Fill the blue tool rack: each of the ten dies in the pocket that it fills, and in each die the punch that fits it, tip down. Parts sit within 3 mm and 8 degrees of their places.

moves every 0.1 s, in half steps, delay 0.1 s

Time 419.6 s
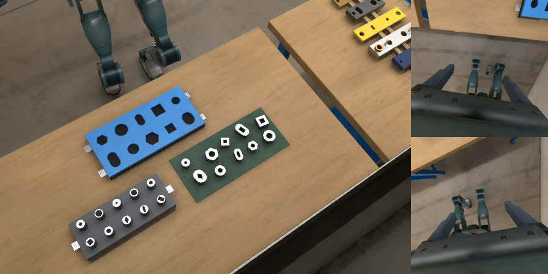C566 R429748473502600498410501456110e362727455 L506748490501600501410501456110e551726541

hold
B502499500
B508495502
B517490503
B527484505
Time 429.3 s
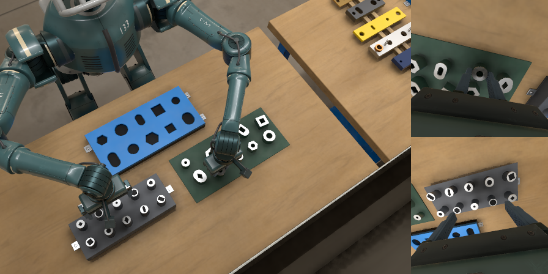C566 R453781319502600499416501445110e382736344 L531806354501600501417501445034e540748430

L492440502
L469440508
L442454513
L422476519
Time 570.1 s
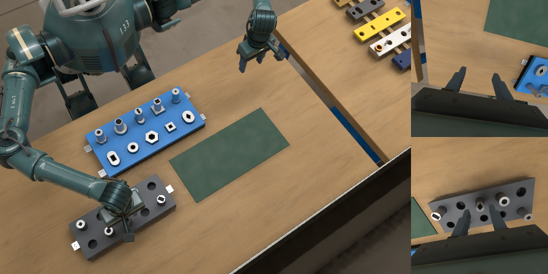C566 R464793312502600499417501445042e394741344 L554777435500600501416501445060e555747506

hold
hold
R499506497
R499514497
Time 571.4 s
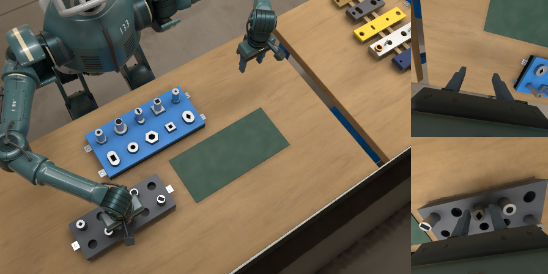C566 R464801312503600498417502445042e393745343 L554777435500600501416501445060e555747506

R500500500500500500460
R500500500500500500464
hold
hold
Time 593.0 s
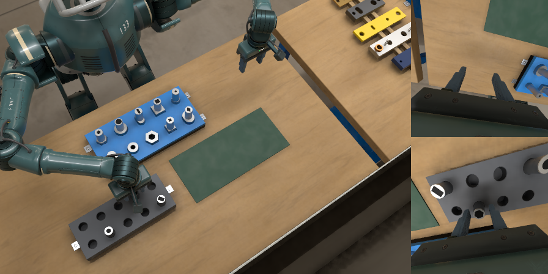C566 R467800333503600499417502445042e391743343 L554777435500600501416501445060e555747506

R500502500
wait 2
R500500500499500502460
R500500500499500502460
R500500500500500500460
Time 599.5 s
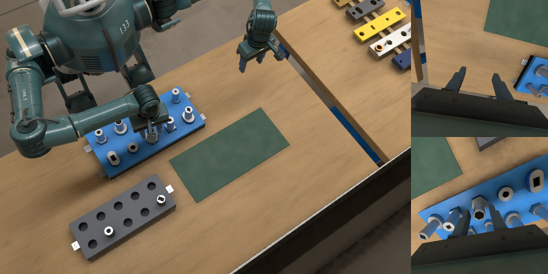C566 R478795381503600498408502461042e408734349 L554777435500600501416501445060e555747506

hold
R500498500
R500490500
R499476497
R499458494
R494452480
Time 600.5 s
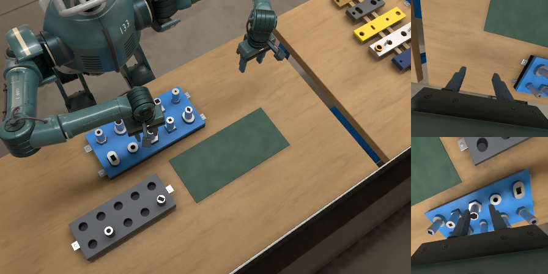C566 R475786372503600498408502460042e401731347 L554777435500600501416501445060e555747506

R474500415499494502500
R471500415500494500500
R469500414500494500500e463506495
R472498413500494500500
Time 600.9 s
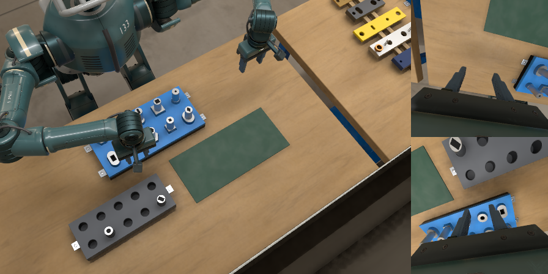C566 R469786354503600498410502456042e392735345 L554777435500600501416501445060e555747506

R474498415500492500500
R473502416499492502500
R471502415499494502500
R471502415498494499500
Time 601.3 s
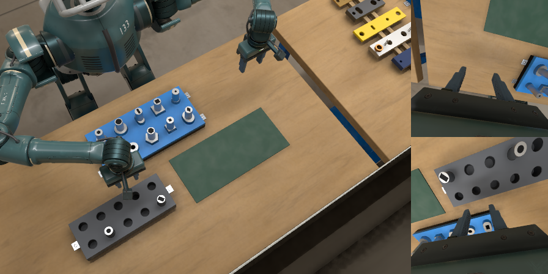C566 R463786336502600499413501451042e387736344 L554777435500600501416501445060e555747506

R472502413498494499500
R472502413500494500500
R471500415499494502500
R473508423499494502500
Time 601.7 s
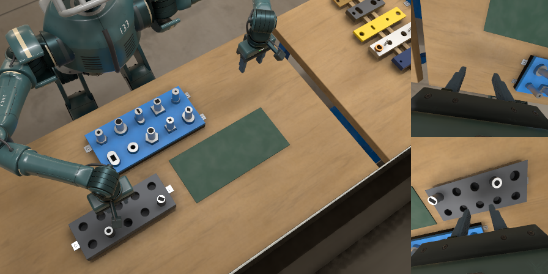C566 R457786318503600499415502447042e385739344 L554777435500600501416501445060e555747506

R480526442
R489538462
R496536481498500499500
R500524496
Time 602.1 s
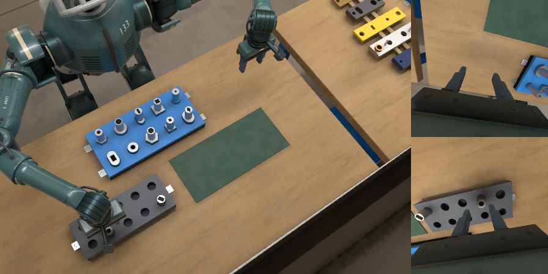C566 R452791305502600499417501445042e386742343 L554777435500600501416501445060e555747506

hold
hold
hold
R497506501
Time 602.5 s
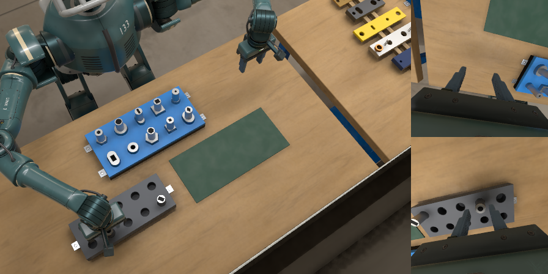C566 R452794304503600499417501445042e386743343 L554777435500600501416501445060e555747506

R496514500
R497526501e496504500
R500532500
R500528500
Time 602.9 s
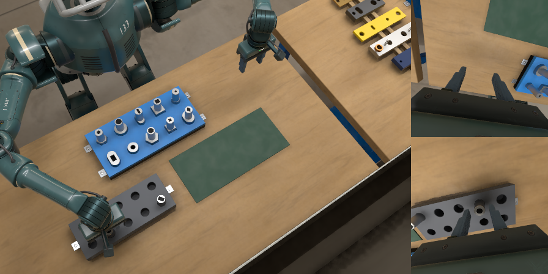C566 R452798304502600499417501445042e385744343 L554777435500600501416501445060e555747506

R498520499
hold
hold
hold
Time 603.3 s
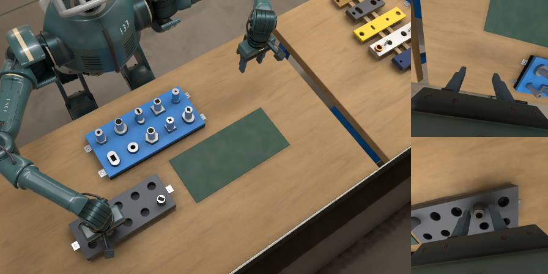C566 R451801304503600499417501445042e385745343 L554777435500600501416501445060e555747506

R500500500500500500460
R500500500500500500460
R500500500500500500463
hold
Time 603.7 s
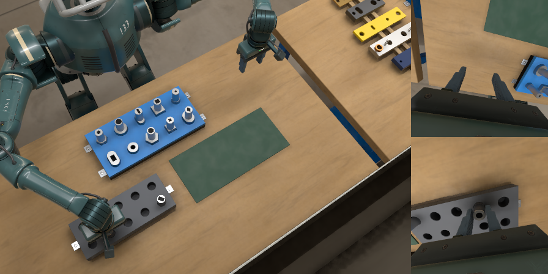C566 R451801304503600499417501445024e385745343 L554777435500600501416501445060e555747506

hold
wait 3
R500492500
R500480500
R502458501
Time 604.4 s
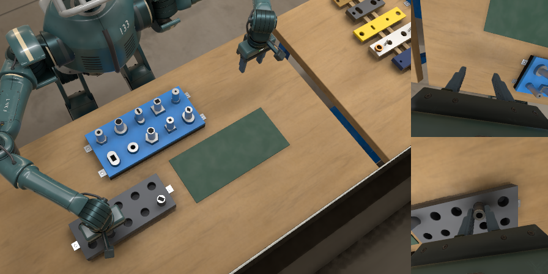C566 R451800304502600499417501445024e385745343 L554777435500600501416501445060e555747506

R502440501
R503426507
R504424517
R508448543
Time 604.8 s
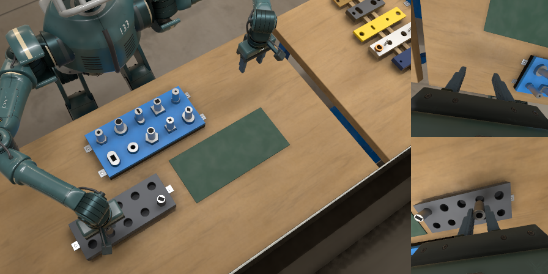C566 R452787305503600499417501445024e386741343 L554777435500600501416501445060e555747506

R511476569
R513492584
R515496585
R515498585e489488502
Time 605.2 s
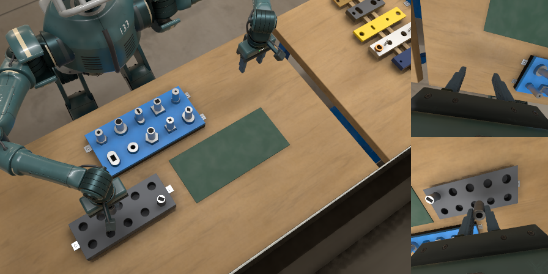C566 R454782319503600498417501445024e383737344 L554777435500600501416501445060e555747506

R514498582
R513498584
R515500585
R516500583
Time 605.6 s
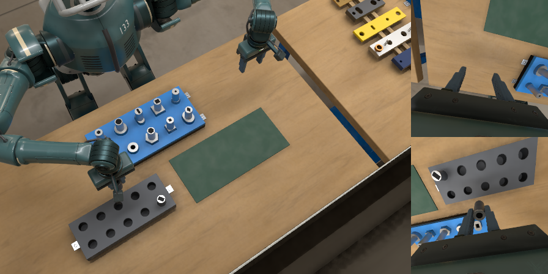C566 R457782337502600498417501445024e381735345 L554777435500600501416501445060e555747506

R516500583
R516500583500502500500
R516498583e523484505
R516498586
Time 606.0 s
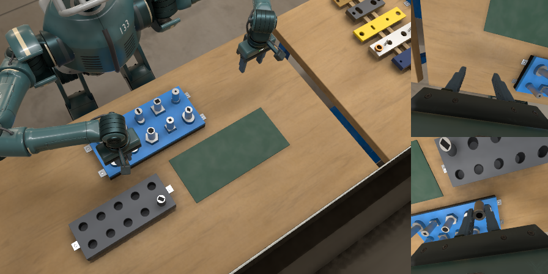C566 R460782355502600498416501445024e384734345 L554777435500600501416501445060e555747506

R515502581
R512518562
R508532540
R503534521
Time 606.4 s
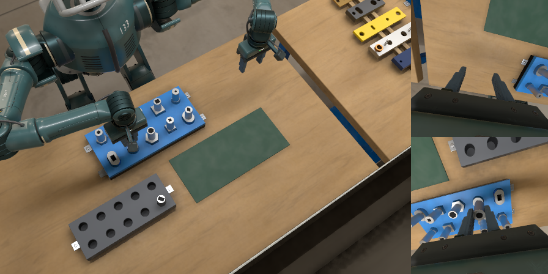C566 R463786370502600498416501445024e391732346 L554777435500600501416501445060e555747506

R502524508
R500512500
hold
hold
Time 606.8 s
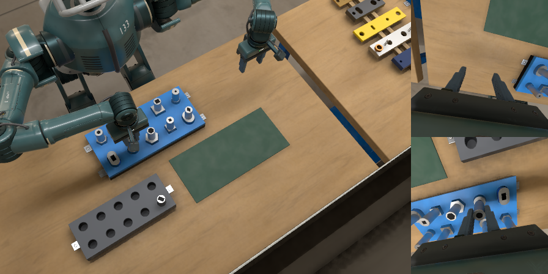C566 R464789371503600498416501445024e391734345 L554777435500600501416501445060e555747506

hold
R499500502
hold
R499502502
R499504502
R499506502
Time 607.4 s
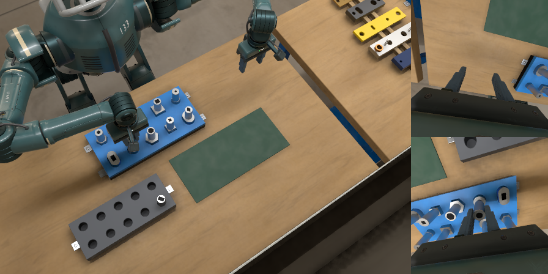C566 R463790372503600498416501445024e391734345 L554777435500600501416501445060e555747506

R500504500
R500504500
R500504500
R500504500
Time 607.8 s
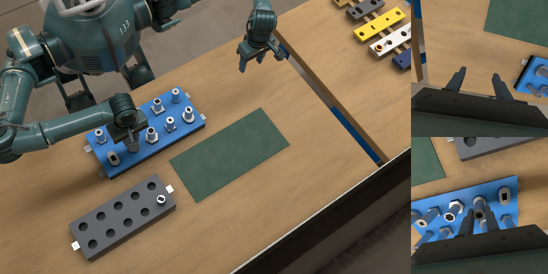C566 R463791372503600498416501445024e391735345 L554777435500600501416501445060e555747506

R500504500
R500506500
R500508500
R500506500e500498500
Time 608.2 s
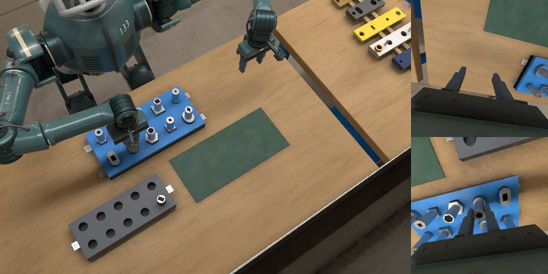C566 R463792372503600498416501445024e391735345 L554777435500600501416501445060e555747506

R500506500
R499506502
R499508502
R500506500
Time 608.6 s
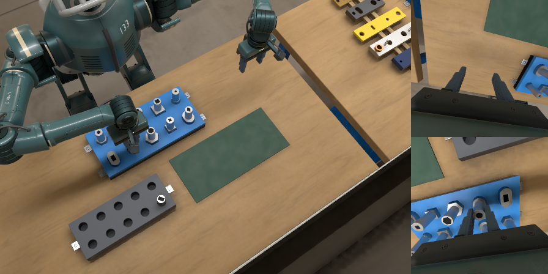C566 R463794372503600498416501445024e391735345 L554777435500600501416501445060e555747506

R500504500
R500502500
hold
hold
R500502500500500500518
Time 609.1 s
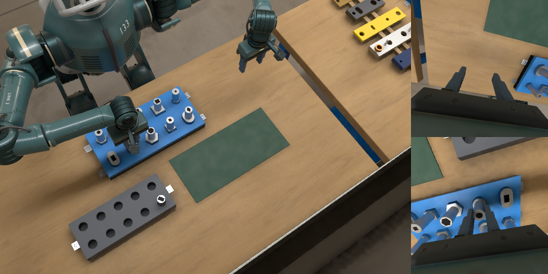C566 R463795372503600498416501445024e391736345 L554777435500600501416501445060e555747506

hold
hold
hold
R500496500
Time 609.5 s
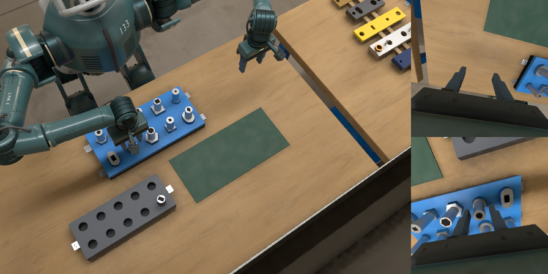C566 R463795372503600498416501445042e391736345 L554777435500600501416501445060e555747506

R500488500
R501470498
R503452495
R512454477
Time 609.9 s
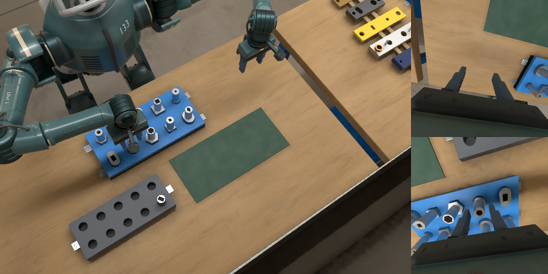C566 R463791372503600498416501446042e391735345 L554777435500600501416501445060e555747506

R527474451
R538492429e519500503
R544498424
R543500425
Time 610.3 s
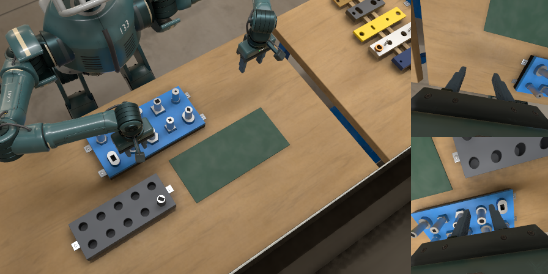C566 R469786360502600499416501446042e393733346 L554777435500600501416501445060e555747506

R542502427500500500500
R542502427
R543500425
R543500425498498499500
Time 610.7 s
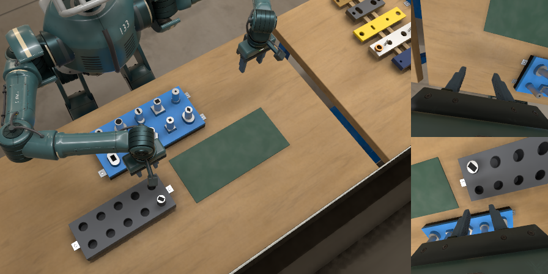C566 R478786345502600499416501446042e401735346 L554777435500600501416501445060e555747506

R542502427
R536514435
R527534453
R515540472
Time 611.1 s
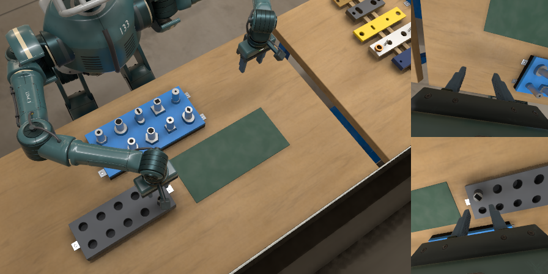C566 R486788331502600499417501445042e411738348 L554777435500600501416501445060e555747506

R508534488
R502520497
R500510500500500500500
R500502500
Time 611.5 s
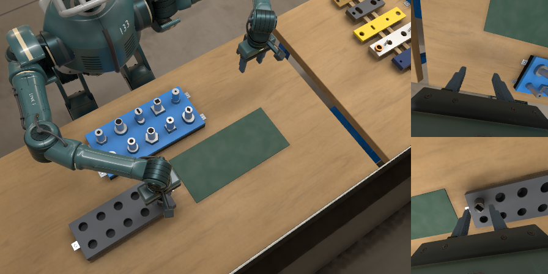C566 R488794328502600499417501445042e414742349 L554777435500600501416501445060e555747506

hold
hold
R501504498
R501512498
R501524498
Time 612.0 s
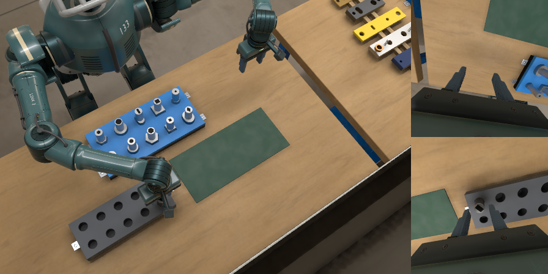C566 R488794328502600499417501445042e414742349 L554777435500600501416501445060e555747506

R501530498
R501526498
R500518500
hold
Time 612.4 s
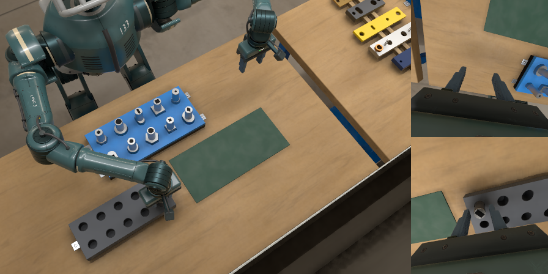C566 R488800328502600499417501445042e414745348 L554777435500600501416501445060e555747506

R500502500500502500500
hold
hold
R500500500500500500460
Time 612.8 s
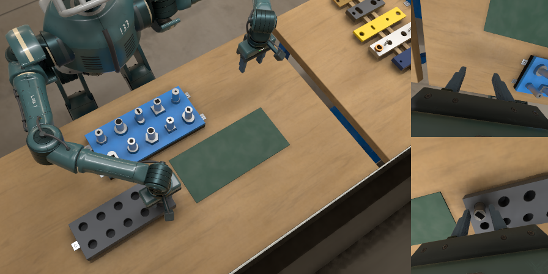C566 R488801328502600499416501446042e414745348 L554777435500600501416501445060e555747506

R500500500500500500460
R500500500500500500460
R500500500500500500468
hold
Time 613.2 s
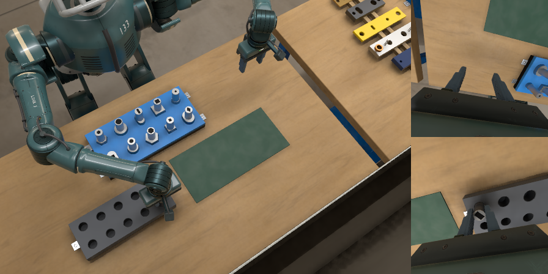C566 R488801328502600499416501446024e414745348 L554777435500600501416501445060e555747506

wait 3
R500492500
R500480500
R500456500e500472504
R499438502
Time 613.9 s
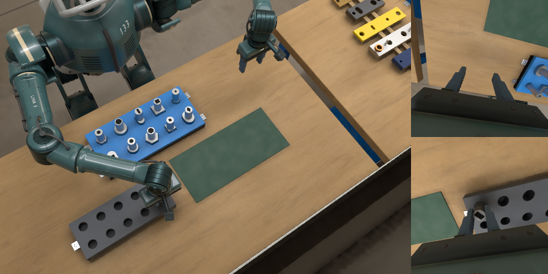C566 R488799328502600499416501446024e414744348 L554777435500600501416501445060e555747506

R494426506500504500500
R484426514500512500500
R465446530500520500500
R445474546500528500500
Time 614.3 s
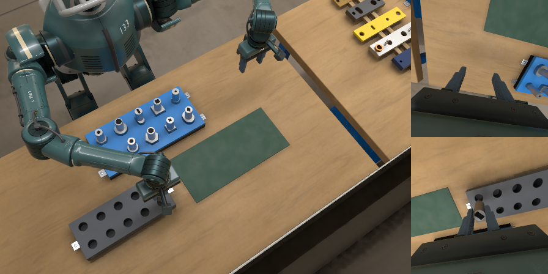C566 R487785329502600499414501449024e413737349 L554777435500600501416501445060e555747506

R435494554500532500500
R433498557500532500500
R432500559502532501500e427488492
R433500557502532501500
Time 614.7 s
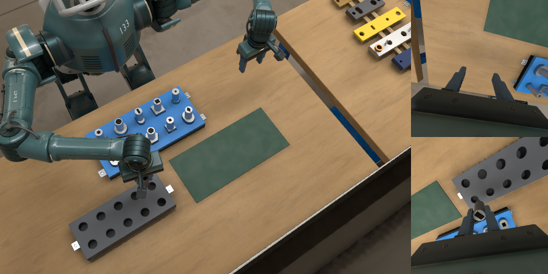C566 R472782341502600497404501471024e394733346 L554777435500600501416501445060e555747506

R433502557502532501500
R434502555500532500500
R433502557500532500500
R437504555503530499500e441494507
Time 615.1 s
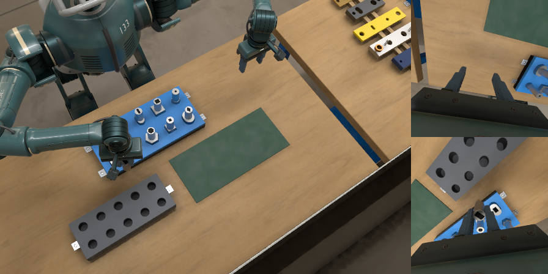C566 R460782351502600497400502491024e383732345 L554777435500600501416501445060e555747506

R452518543503522499500
R467534529502512501500
R483534515
R494524506
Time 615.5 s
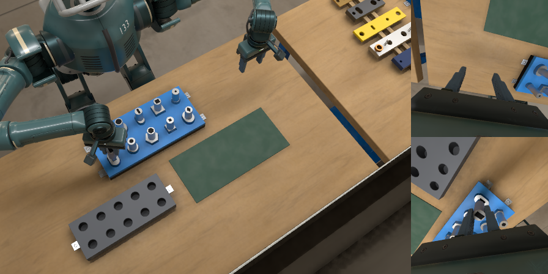C566 R449786360502600497400502507024e374732346 L554777435500600501416501445060e555747506

R499512502500500500500
hold
hold
hold
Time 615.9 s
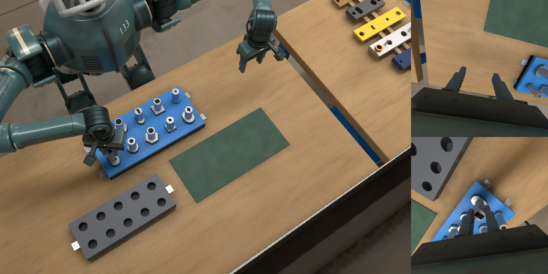C566 R448790360501600497400502507024e373734346 L554777435500600501416501445060e555747506

hold
R502500501
R501502503
R501504503
R502504501
R502504501
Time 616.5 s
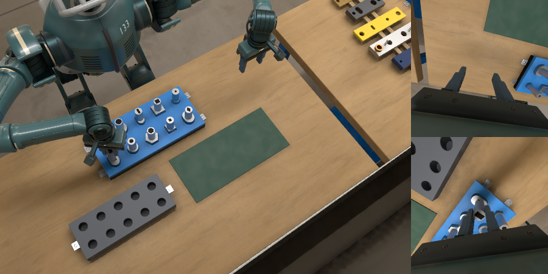C566 R448790361502600497400502507024e373734346 L554777435500600501416501445060e555747506

R500504500
hold
R500504500
R500506500
